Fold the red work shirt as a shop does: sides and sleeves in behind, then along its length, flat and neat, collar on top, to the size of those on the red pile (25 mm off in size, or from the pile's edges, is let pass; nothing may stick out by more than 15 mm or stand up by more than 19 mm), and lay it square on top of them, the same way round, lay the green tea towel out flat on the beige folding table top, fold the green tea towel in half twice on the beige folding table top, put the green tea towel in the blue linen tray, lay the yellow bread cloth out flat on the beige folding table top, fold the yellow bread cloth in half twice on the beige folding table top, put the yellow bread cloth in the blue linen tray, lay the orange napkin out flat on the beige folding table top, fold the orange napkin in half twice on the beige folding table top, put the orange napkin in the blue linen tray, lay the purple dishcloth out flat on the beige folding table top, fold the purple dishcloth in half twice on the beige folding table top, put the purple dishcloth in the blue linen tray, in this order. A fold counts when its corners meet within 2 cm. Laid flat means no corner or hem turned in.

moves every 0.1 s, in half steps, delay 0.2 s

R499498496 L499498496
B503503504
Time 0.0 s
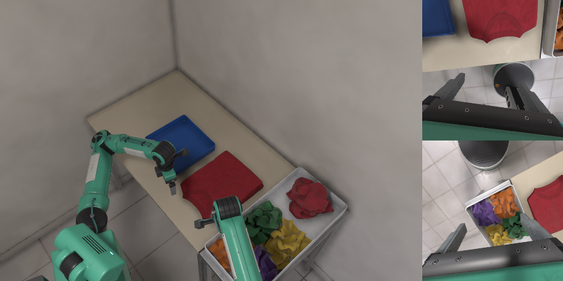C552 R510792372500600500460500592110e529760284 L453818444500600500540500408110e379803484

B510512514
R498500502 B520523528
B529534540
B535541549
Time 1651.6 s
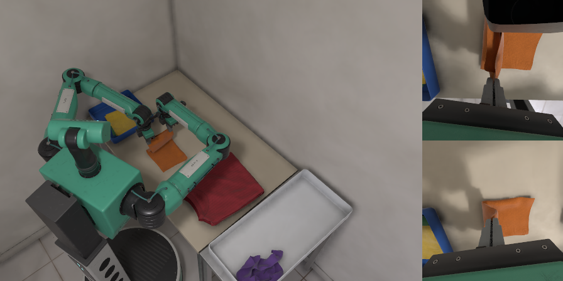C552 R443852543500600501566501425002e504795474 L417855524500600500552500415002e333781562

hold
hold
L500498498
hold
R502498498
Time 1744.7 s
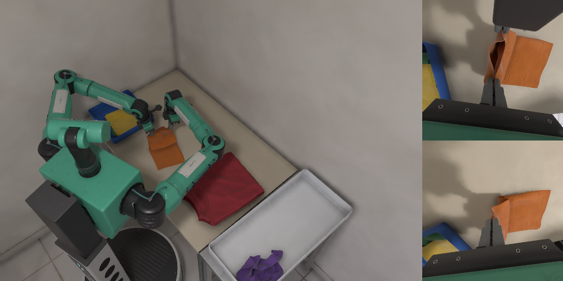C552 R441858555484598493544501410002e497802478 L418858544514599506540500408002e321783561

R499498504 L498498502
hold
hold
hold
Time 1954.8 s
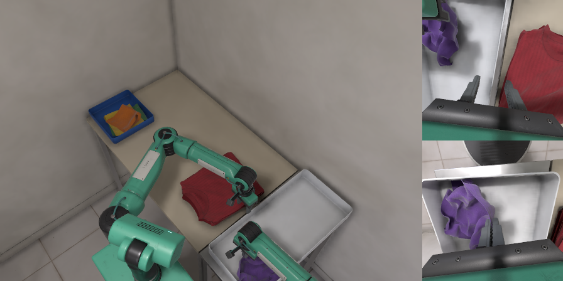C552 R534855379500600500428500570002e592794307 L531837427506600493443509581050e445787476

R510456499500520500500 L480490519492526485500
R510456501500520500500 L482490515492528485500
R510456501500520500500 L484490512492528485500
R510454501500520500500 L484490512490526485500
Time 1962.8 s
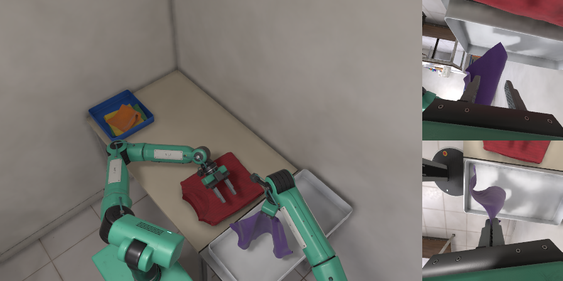C552 R550783389500600499553501585002e585750306 L517826429556550433577500564050e395811476

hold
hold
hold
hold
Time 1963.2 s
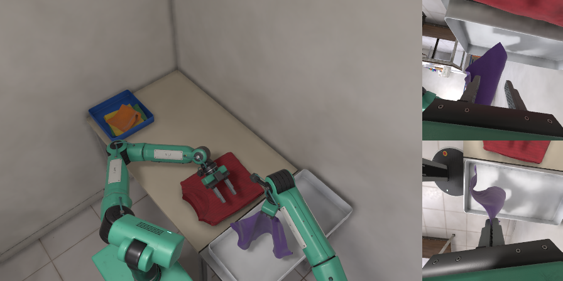C552 R550783389500600499553501585002e585750306 L517826429556550433577500564050e395811476

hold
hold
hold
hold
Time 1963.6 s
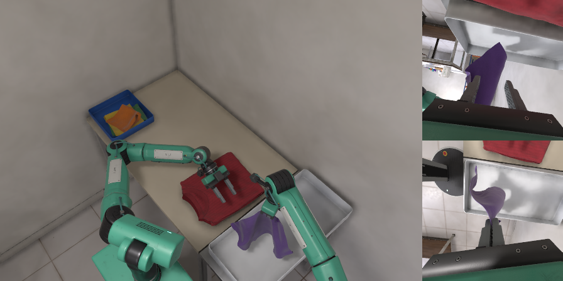C552 R550783389500600499553501585002e585750306 L517826429556550433577500564050e395811476

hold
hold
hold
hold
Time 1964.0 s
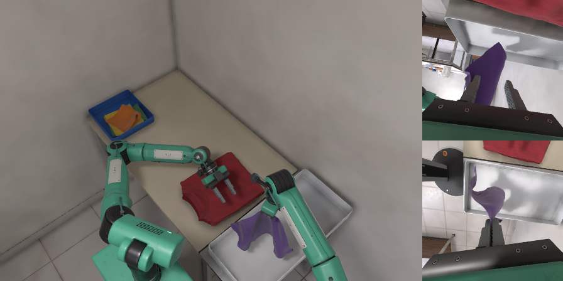C552 R550783389500600499553501585002e585750306 L517826429556550433577500564050e395811476

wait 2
L497494492
L494488487502500500500
L487480476
L481472466
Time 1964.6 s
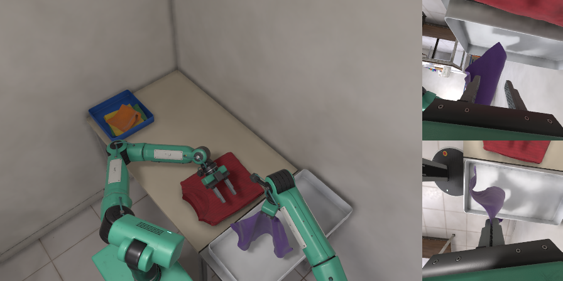C552 R550783389499600499553501585002e585750306 L517825428556550433577500564050e395810476

L478468457502500502500
L479468450
L484470444
L488476443500500502500
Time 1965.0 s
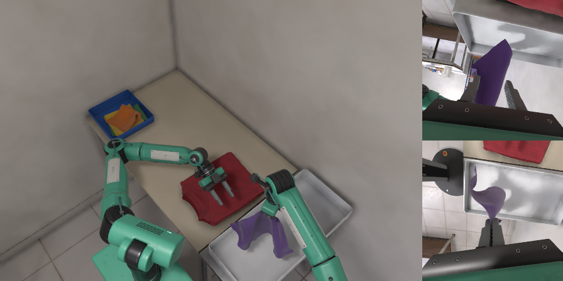C552 R550783389500600499553501585002e585750306 L514821423555551434577500564050e393808476

L492482445502500502500e519488505
L497490450
L501494462
L502498473
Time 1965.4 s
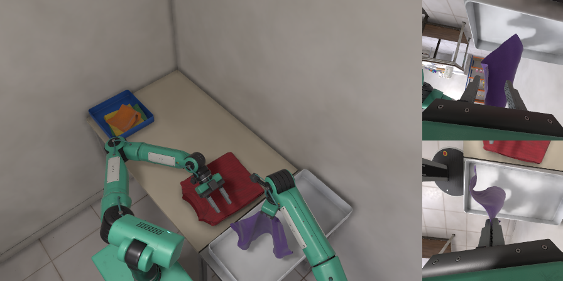C552 R550783389499600499553501585002e585750306 L511816412555552435576500565050e395806477

R500498498
L499498494
hold
hold
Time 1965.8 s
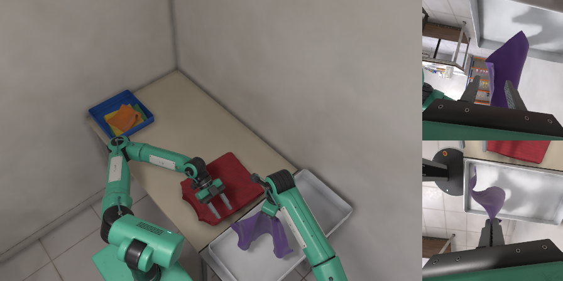C552 R550783389499600499553501585002e585750306 L512815406555552435576500565050e398805478

hold
L501500496500500502503
L503502494500500500496
L507504489
L510506485500500498497
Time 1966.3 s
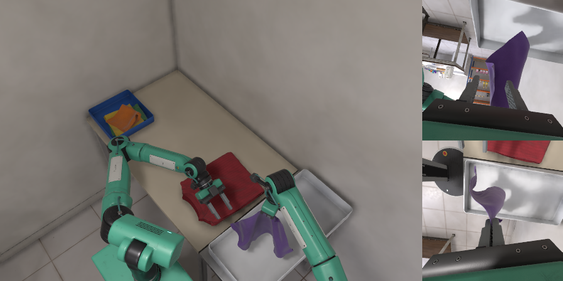C552 R550783389500600499553501585002e585750306 L512816406555553435576500565051e398805478

L513508480498500498500
L515510478498500498496
L517510477498500498500
L517510477498500498497
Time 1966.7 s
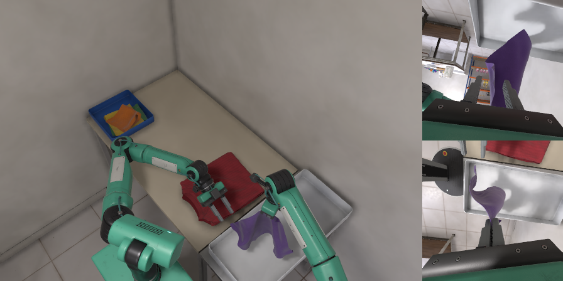C552 R550783389500600499553501585002e585750306 L515818403555551434576500565039e402807478

L515512480
L515512480500500500497
L515512480
L515512480
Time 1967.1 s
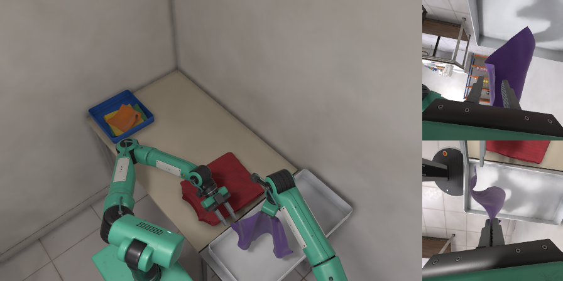C552 R550783389500600499553501585002e585750306 L518820399556550434576500564033e406809478

L513512480
L512508482500500498497
L508506487500500498507
hold
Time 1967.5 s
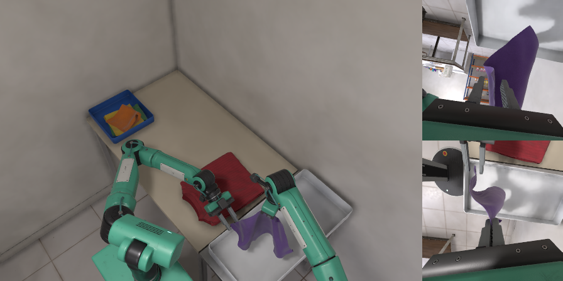C552 R550783389500600499553501585002e585750306 L521823395556550434577500564030e411811478

L501500496
hold
hold
hold
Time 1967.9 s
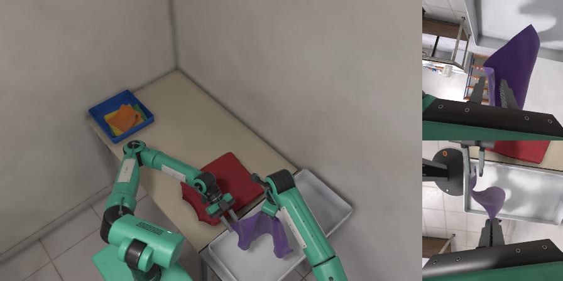C552 R550783389499600499553501585002e585750306 L522823394556550434577500564030e413812477

hold
hold
L498498498500500500470
hold
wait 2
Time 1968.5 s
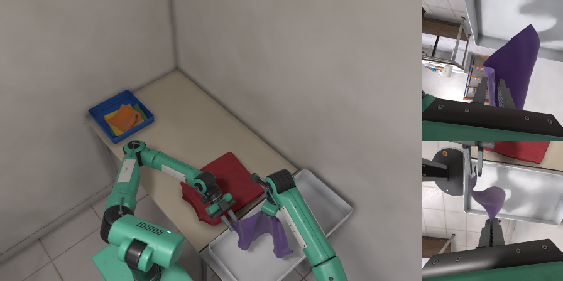C552 R550783389499600499553501585002e585750306 L522823394556550434577500564011e413812477

hold
hold
hold
hold
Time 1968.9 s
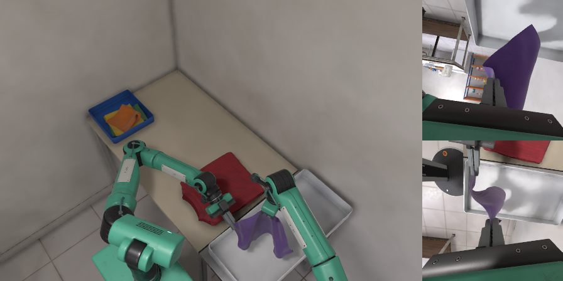C552 R550783389499600499553501585002e585750306 L522823394556550433577500564002e413812477

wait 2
R497496496502502500500 L496494501502500502500
R495492495502504500500 L493490505505502503500
R491484491502506502500 L487480510509502505500e499474506
R486480490502508502500 L482470517511504507500
R482476488502512502500 L479462521513506506500
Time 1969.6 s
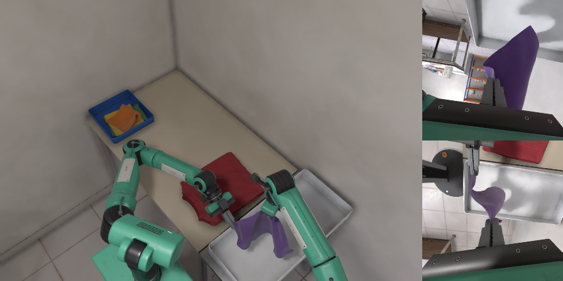C552 R550782389499600500555500584002e585749305 L521822396554553435577500564002e412810478

R480474489503514504500 L477458525515508508500
R478474487503514504500 L475456528515506510500
R478478485503514504500 L476456530515506510500
R478480485505514503500 L476458530515508510500
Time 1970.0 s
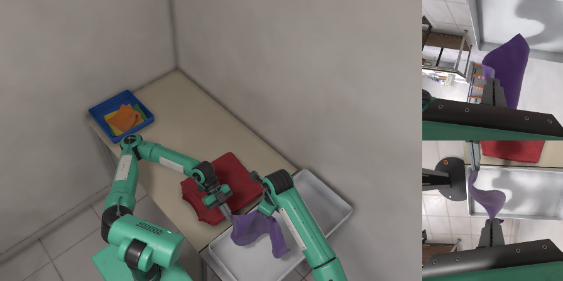C552 R546778387497600502561500579002e584747304 L517814401549561438580498560002e411804479

R476482485505514503500 L476458530517508510500
R474486485505514503500e494486489 L478458529517508510500
R474492485503514504500 L478458529517506510500
R472494484505514503500 L478458531518508512500
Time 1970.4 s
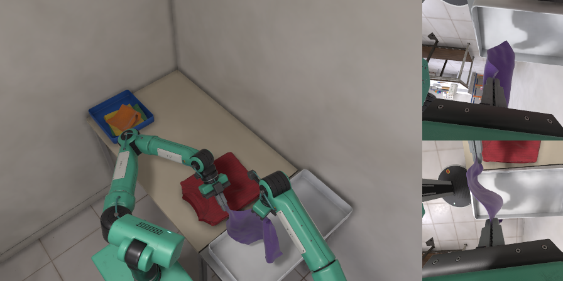C552 R542774385496600505569499572002e583745302 L512806407542571443583497556002e411796480

R470498486505516503500 L478458531520508511500
R468502486505518503500e499498496 L478460531520508511500e512458500
R466508488505516503500 L480464529520508511500
R464510489505516503500 L480466529520508513500
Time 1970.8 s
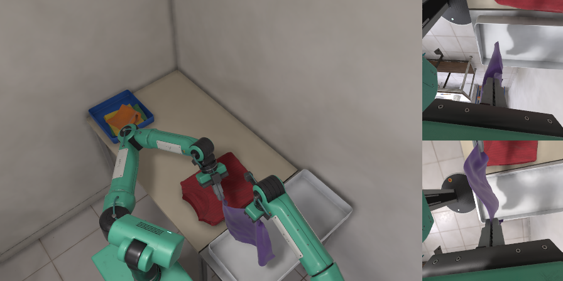C552 R536773382494599509577499564002e583742299 L507797414533581451586496551002e413789481

R462514491505516505500 L481466527520508513500
R463516493505518505500 L483468524520508511500
R461518495505518503500e496490501 L481470523520510511500
R461518495505516503500 L481472521520510513500
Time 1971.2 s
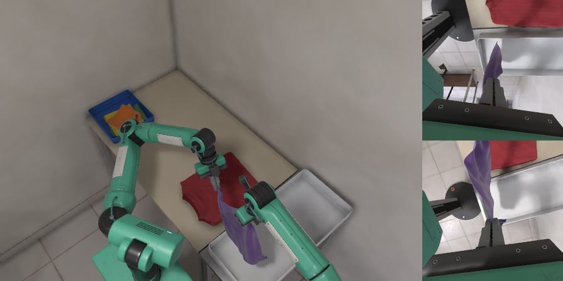C552 R528776381493599513584499554002e583742298 L503790421523589462589497546002e415781481

R459518497505516503500 L483474521520508513500
R464518499505516503500 L486478518520506511500
R470516500505514503500 L488482514517506508500
R480510499503510504500 L489486508511506507500e505478495
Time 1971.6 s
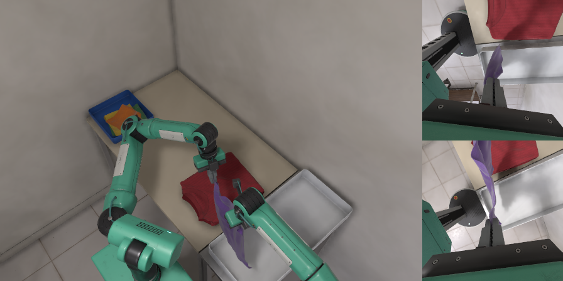C552 R520780380492598517590500543002e581740299 L500785426513596473591499540002e419774480

R488506498502506502500 L492490503507504505500
R494502497
L500498498502500500500e498494500
hold
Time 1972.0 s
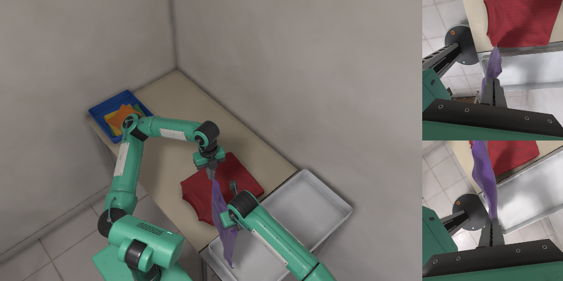C552 R517783381492598519593500537002e581739300 L498783428507598480593500537002e421770479

hold
hold
B500506501
R498498498 B501517504
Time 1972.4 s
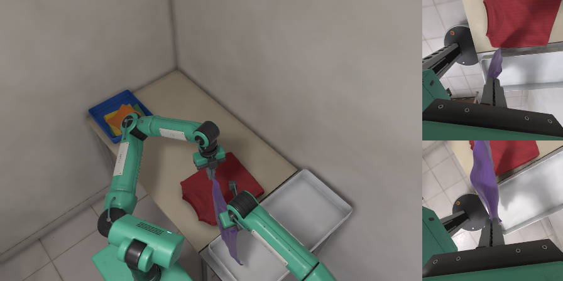C552 R516783381492598519593500538002e581739300 L498783428508598481593500538002e420769479

B501531508
B501543511
B501553514
B502561516
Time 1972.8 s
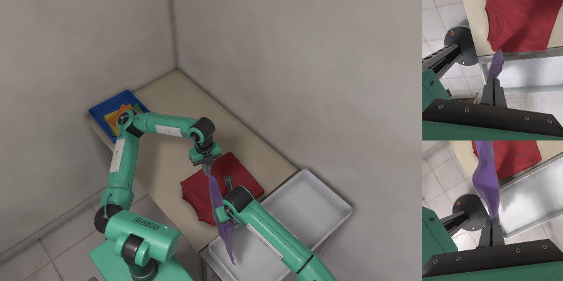C552 R511783388491598519592501539002e577739307 L492783435508598482592500539002e414769484

B501565517
B501564517
B501561516
B502555514
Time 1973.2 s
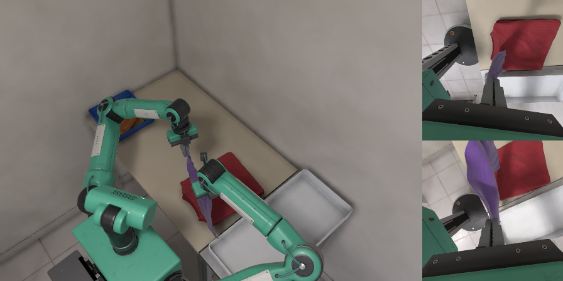C552 R491783412491598519590500543002e562739332 L469783458509598481590500543002e392769501

B501547513
B501536510
B501523506
B501511503
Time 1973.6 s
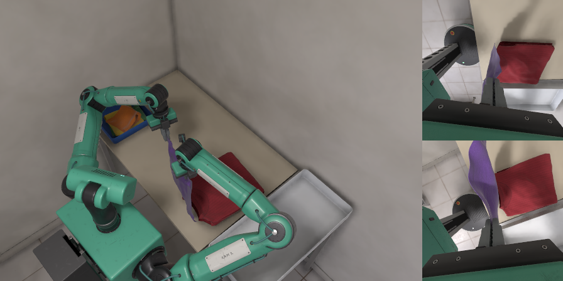C552 R473783431490598518588500547002e547739355 L450783476510598481588500547002e370769517

B504509505
B509518512
B515531519
B521543526
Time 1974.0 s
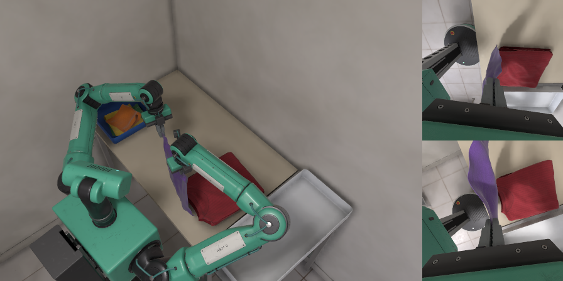C552 R470782435489598519588500548002e543739362 L446782480510598482588500548002e363768522

B525552531
B526556535
B526557535
L500494488 B525554534
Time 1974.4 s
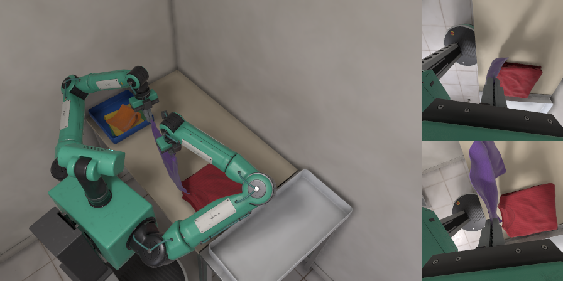C552 R453783466488598517583501556002e532739400 L425783508512598482583500556002e338769540

B523549530
B519540525
B514530518
B508517511
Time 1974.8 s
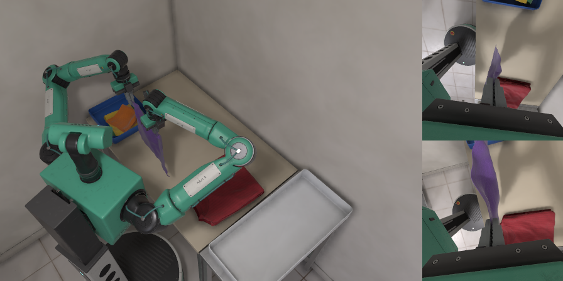C552 R435783491487598516577500563002e521739432 L403783530513598484578500563002e315769555

hold
hold
hold
hold
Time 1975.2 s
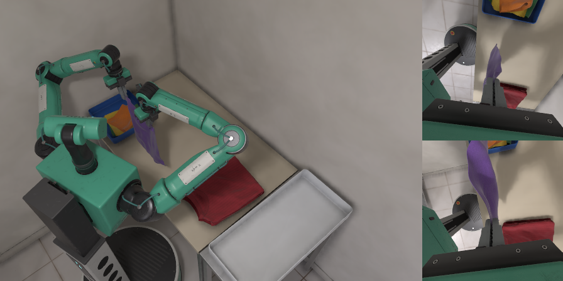C552 R431783495486598515576500565002e518739438 L399783534514598484576500564002e310768558

hold
hold
hold
hold
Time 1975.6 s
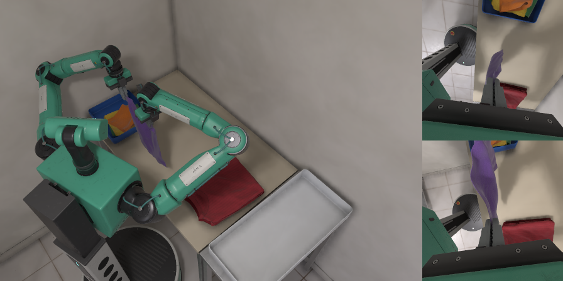C552 R431783495486598516576500565002e518739438 L399783534513598484576500564002e309769558

hold
hold
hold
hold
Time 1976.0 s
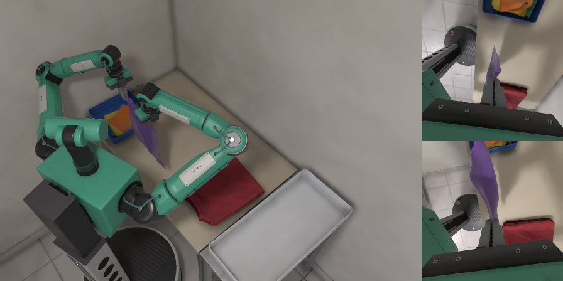C552 R431783495486598516576500565002e518739438 L399783534513598484576500564002e309769558

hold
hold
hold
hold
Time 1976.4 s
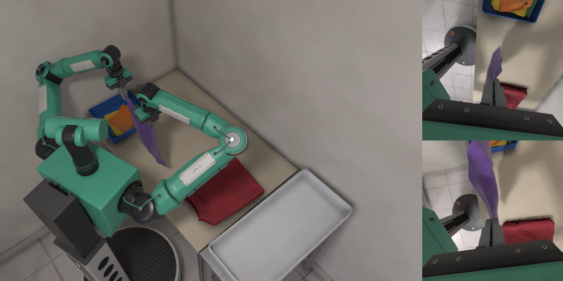C552 R431783495486598516576500565002e518739438 L399783534513598484576500564002e309769558

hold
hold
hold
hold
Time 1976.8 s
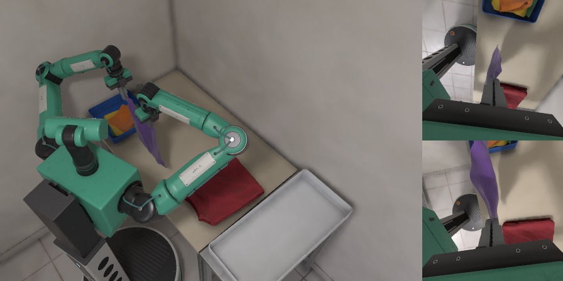C552 R431783495486598516576500565002e518739438 L399783534513598484576500564002e310769558

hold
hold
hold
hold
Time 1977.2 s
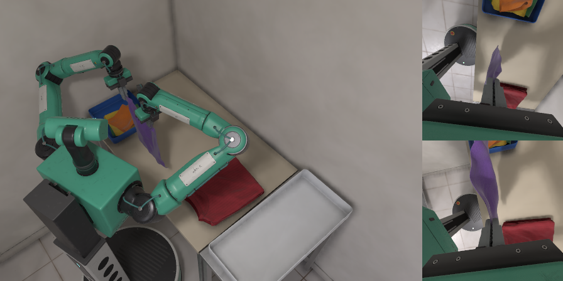C552 R431783495486598516576500565002e518739438 L399783534513598484576500564002e310769558

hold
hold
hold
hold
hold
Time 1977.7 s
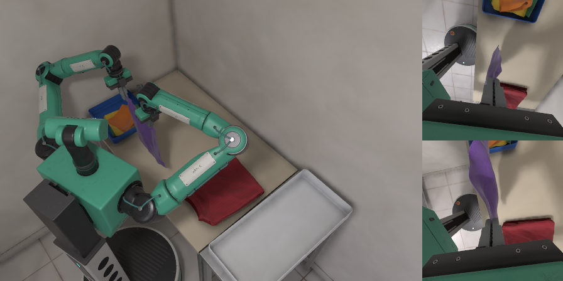C552 R431783495486598516576500565002e518739438 L399783534513598484576500564002e310769558

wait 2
R499504496 L498502498
R499508496498500498500 L496508499502500502500
R499518494495500497500 L494518499505500503500
R497526492495500497500 L490528499505500505500
R495534491495500495500 L488536498505500505500
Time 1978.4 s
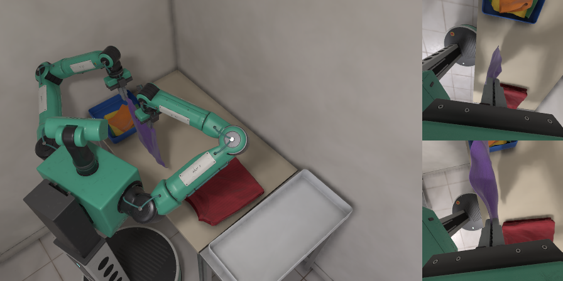C552 R431785495487598514576501565002e517739439 L398785534512598486577500564002e309769558

R494538489493500495500 L486540498507500505500
R496542488493500493500 L484540498509500505500
R496542488493500493500 L484538500509500507500
R497538490495500495500 L488536500507500507500
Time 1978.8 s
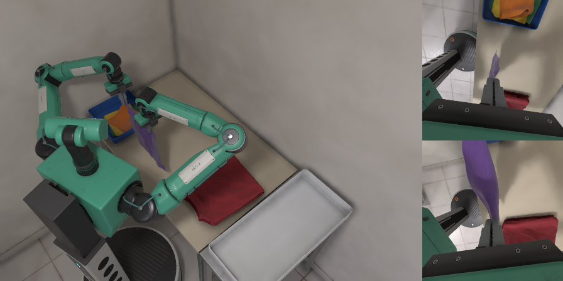C552 R431792493490599510576501565002e517740442 L396792535509599489577500564002e307772558

R497532490495500495500 L490532499505500505500
R499520492495500497500 L494520499
R499512494 L496512499502500502500
hold
